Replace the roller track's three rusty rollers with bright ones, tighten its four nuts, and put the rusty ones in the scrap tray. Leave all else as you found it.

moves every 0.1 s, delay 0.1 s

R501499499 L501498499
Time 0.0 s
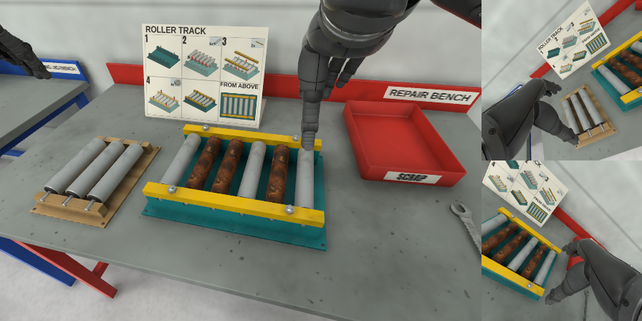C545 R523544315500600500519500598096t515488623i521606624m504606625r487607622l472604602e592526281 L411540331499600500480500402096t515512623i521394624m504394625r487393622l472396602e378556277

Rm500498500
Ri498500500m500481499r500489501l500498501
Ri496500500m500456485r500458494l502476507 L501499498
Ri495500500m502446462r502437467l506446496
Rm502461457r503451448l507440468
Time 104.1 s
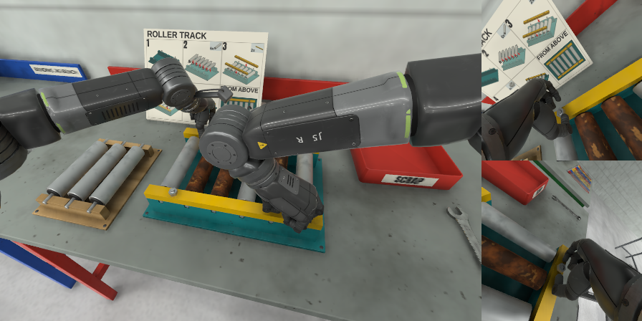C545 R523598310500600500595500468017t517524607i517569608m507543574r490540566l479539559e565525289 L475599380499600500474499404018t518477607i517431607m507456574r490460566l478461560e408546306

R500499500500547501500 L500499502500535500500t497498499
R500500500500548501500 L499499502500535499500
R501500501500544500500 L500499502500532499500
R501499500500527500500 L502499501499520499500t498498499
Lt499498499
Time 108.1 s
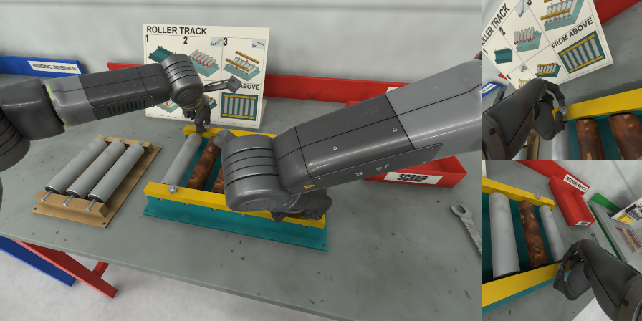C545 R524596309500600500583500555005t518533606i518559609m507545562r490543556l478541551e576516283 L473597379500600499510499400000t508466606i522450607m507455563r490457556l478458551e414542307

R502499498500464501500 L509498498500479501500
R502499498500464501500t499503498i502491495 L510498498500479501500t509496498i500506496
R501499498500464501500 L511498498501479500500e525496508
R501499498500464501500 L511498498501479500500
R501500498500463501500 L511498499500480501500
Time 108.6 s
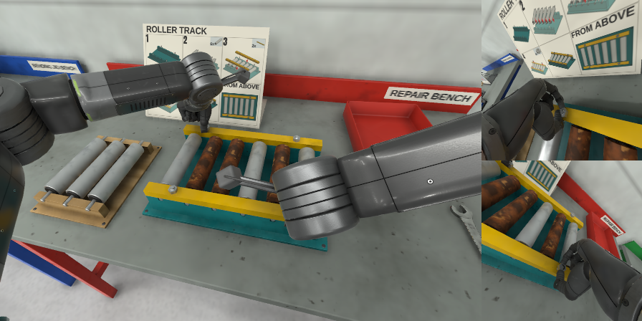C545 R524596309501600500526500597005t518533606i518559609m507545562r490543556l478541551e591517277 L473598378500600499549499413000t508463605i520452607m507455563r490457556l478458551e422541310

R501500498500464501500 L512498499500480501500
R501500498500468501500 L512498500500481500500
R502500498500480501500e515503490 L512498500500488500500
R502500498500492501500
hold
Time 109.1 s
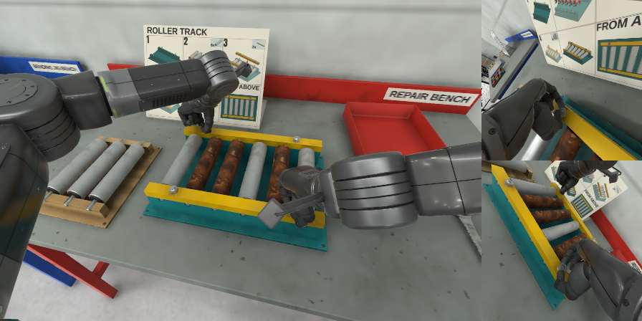C545 R524596310501600501470499596005t517533606i518560609m507545562r490543556l478541551e605521271 L473598378501600499574499432000t507463604i520452607m507455563r490457556l478458551e430542313

hold
hold
hold
hold
L502499499
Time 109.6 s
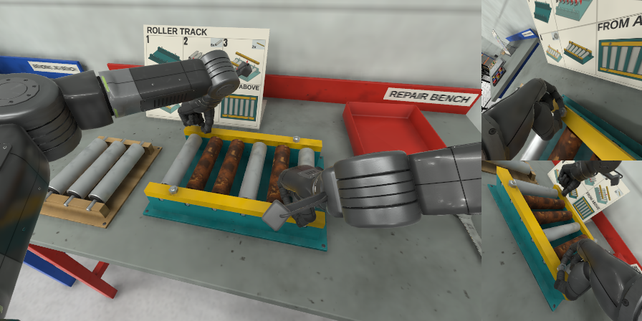C545 R524596310501600501469499595005t517533606i518560609m507545562r490543556l478541551e606521270 L473598378500600499574499433000t506462604i520452607m507455563r490457556l478458551e430542313

hold
hold
hold
L501498499500500500500 B500500500
hold
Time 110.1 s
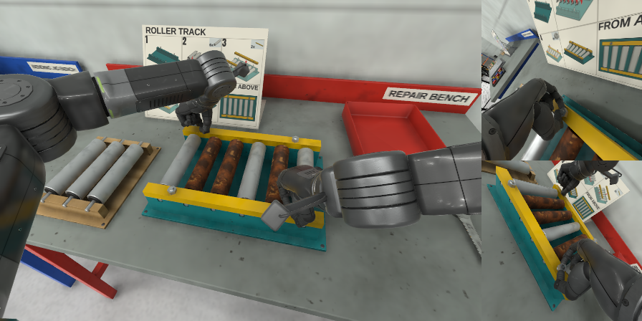C545 R524596309500600501469499595005t517533606i518560609m507545562r490543556l478541551e605521270 L472598378501600499574499432000t508463604i520453606m507455563r490457556l478458551e428542313

hold
L504498499
L501498499500500500500
hold
hold
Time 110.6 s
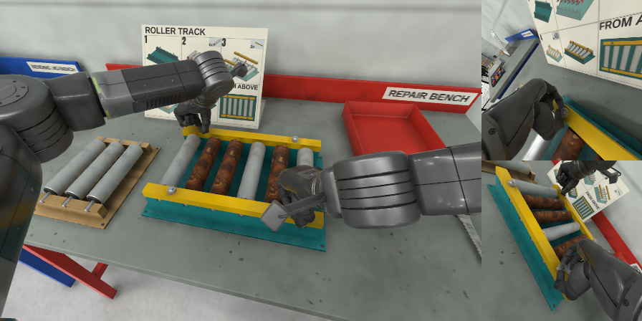C545 R523596309500600501469499595005t517533606i518560609m507545562r490543556l478541551e605520270 L471598377501600499573499432000t510462604i520454606m507455563r490457556l478458551e426542312

L503498499
hold
Lt506496500
Lt506501502i500498500m500500502r500501502l500501501
Lt504510503i498483503m500502507r500501504l501502505
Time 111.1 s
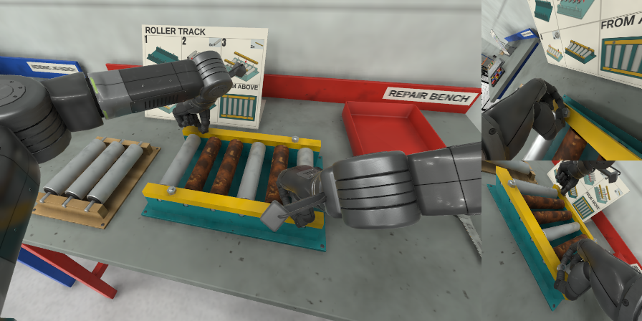C545 R523596309500600501469499595005t517533606i518560609m507545562r490543556l478541551e605520270 L470598377501600499573498432000t512462604i520454606m507455563r490457556l478458551e426542312

Lt503517503i497477502m499501507r500502508
Lt503518502i498477501m499500506l501502506
Lt505516502i497480500m500500506r500500504
Lt505511500i497485499r500500502
Lt504507499i497492499r500500502l500500502
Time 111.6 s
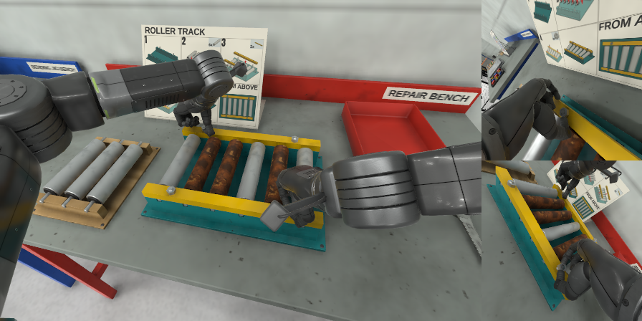C545 R523596309500600501468499595005t517533606i518560609m507545562r490543556l478541551e604520270 L471598377501600499573498432027t515482607i517424607m506457573r490459564l479461558e426542312

L501500499i500502500
L508497500500499501500t502502499i500505501
L515494501i501505501
L513491500t499499499
L505490499501499501500t498497499i500501500
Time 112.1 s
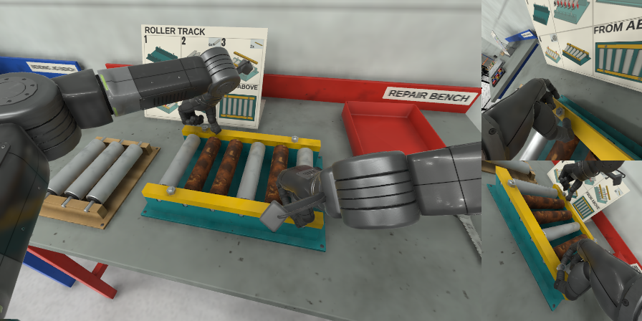C545 R523596309500600501469499595005t517533606i519560609m507545562r490543556l478541551e604520270 L474596378501600499574499432030t519485607i516424607m507457574r490459566l479461560e429542313

L501492498
Lt499498500
Lt499499500
hold
hold
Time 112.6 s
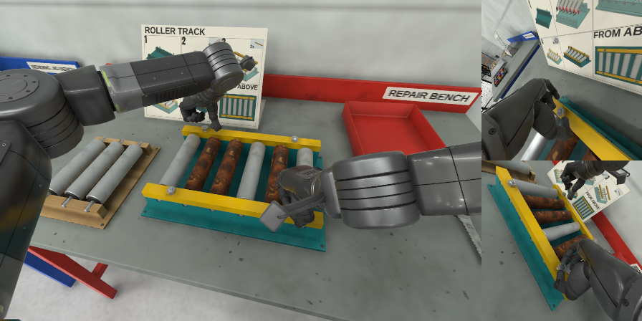C545 R523596309500600501469499595005t517533606i518560609m507545562r490543556l478541551e604520270 L475594378500600499574500433026t516482606i516425607m507457574r490459566l479461560e430541313

L497500494t500496500i500504500
L495501490t500498500i500502500m500500499l500500499
L496502492m499500500
L499503496t501497500i501503500
hold
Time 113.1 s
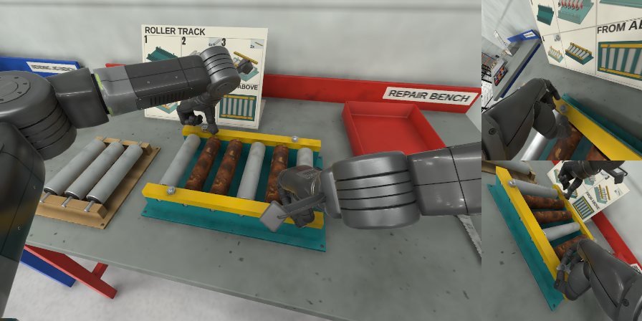C545 R523596309500600501469499595005t517533606i518560609m507545562r490543556l478541551e604520270 L473595375500600500574500433023t516479606i516427607m506457574r490459566l479461559e428541312

Rt500502499i502490494 Li500503500
Lm501500500
Lt500497499i500503499m501500498r500500498l500499499
Lt500501500i500501500m501500500r500501500l500500501
Lt500501500m500500501r500500501
R501499499500500500500 Li500499501r500500501
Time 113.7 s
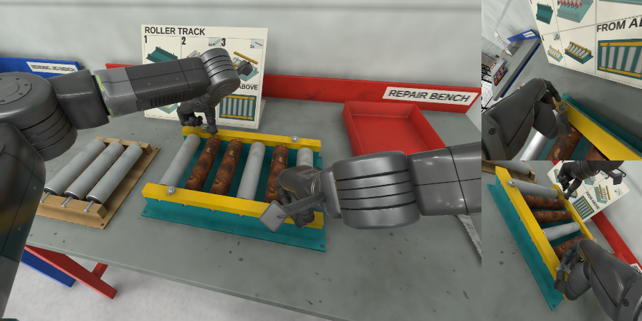C545 R523596309500600501469499595005t517533607i519559608m507545562r490543556l478541551e604520270 L473596375500600499574500433016t517475606i517432607m507457573r490460565l478461559e428541312

hold
R501499498
Lt500499500
R500499499500500500500
hold
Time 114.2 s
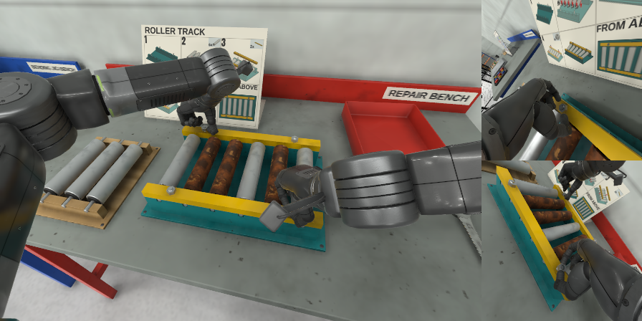C545 R523596309501600501468499595005t517532607i519559608m507545562r490543556l478541551e604520270 L473596375500600499574500433018t517476606i517431608m506457575r490460566l478461560e428541312

R501499499
hold
R500499499500500500500
hold
Rt501504498
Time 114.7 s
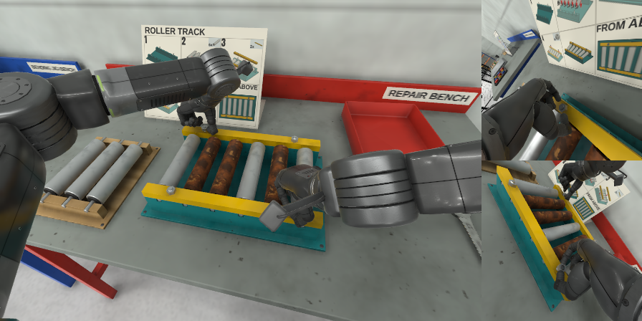C545 R523596310501600501467499595005t517532607i520559608m507545562r490543556l478541551e604520270 L473596375500600499574500433017t517475606i517431608m506457575r490460566l478461560e428541312

hold
Rt500503498i500493497
Rt500501499i500497499
Rt499500500i501500500
Rt500499500i501501500
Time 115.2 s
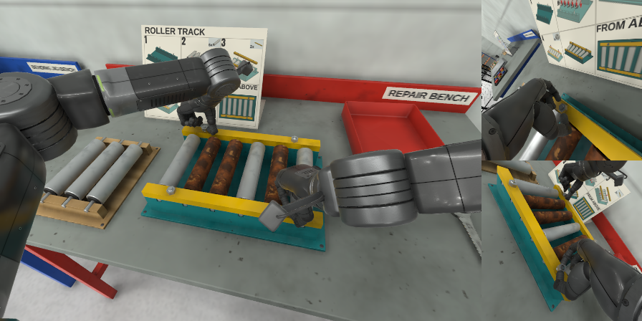C545 R523596310501600501467499595006t518532607i519559608m507545562r490543556l478541551e604520270 L473596375500600499574500433017t517475606i517431608m506457575r490460566l478461560e428542313

Rt500498500i500501499
Rt500497499i500502499
Rt499494501i499506499m500500501r500499501l500500501
Rt499493500i498509500m500499505r500498504l500500503
Rt500496499m500498507r500499503l500499503
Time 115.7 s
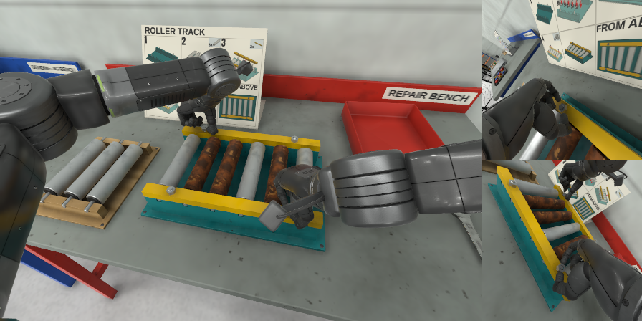C545 R523596310501600501467499595012t517528607i519563608m507545563r490543556l478541551e604520270 L473596375500600499574500433017t517475606i517431608m506457575r490460566l478461560e428542313

Rt500499499m500498508r500498506l501498505
R500499499500503500500m499500506r500499504l500499503 L500499499500502500500
R501500498499519501500m499500504r500500504l500500503 L500499500500512500500
R501500497499537502500r500500502l500500502 L500498500500524500500
R500500497500546501500m500500501r500500502e460491521 L499498500500530500500
